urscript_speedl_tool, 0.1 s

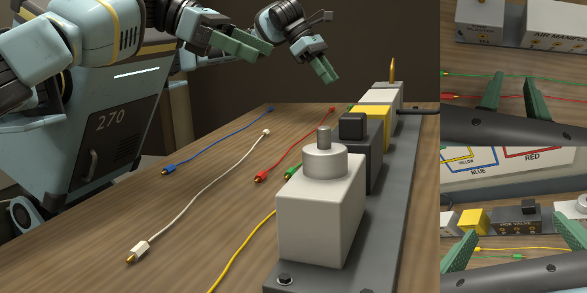R 57 37 674, 85 47 -25, -29 0 -96, 110. L 274 146 1074, 47 82 -33, -58 0 -82, 31. Base. Camera 263, -3 27 96, 100 9 0

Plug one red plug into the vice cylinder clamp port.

speedl(in_tool([-0.047, 0.020, 0.032, -0.06, -0.24, 0.06]), a=5) # right
rq_move(93) # right
speedl(in_tool([0.000, 0.000, 0.000, 0.00, 0.00, 0.00]), a=5) # left
rq_move(184) # left
set_base([0.000, 0.000, 0.00])
